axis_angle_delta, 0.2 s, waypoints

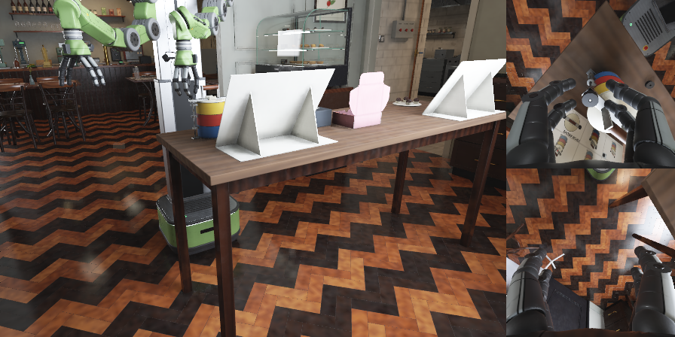R 409 -535 1052, 0 0 -100, 67 74 0, 126, tips 18 -74 147, 18 74 147, -18 74 147, -18 -74 147. L 562 -182 1009, 0 0 -100, -71 70 0, 44, tips 18 30 147, 18 -30 147, -18 -30 146, -18 31 147. Base. Camera 1823 -589 1160, -82 45 -34, 49 87 -2

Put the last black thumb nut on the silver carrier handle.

right position: 0.0 0.0 0.0; thumb: 0.0 0.0 0.0; index: 0.0 0.0 0.0; middle: 0.0 0.0 0.0; ring: 0.0 0.0 0.0
left position: -1.6 0.6 2.2; rotation: 0.01 0.01 -1.00 6.0; gripper: 4.4; thumb: 0.0 0.0 0.0; index: 0.0 0.0 0.0; middle: 0.0 -0.1 0.1; ring: 0.0 0.0 0.0
base: 0.0 0.0 0.0
